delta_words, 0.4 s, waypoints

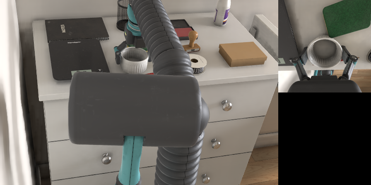R 35 666 1026, -5 98 17, 97 0 25, 88. Camera 1569, 5 61 79, 100 -8 0

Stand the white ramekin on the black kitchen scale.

R up 7 tipaway 0 close 10
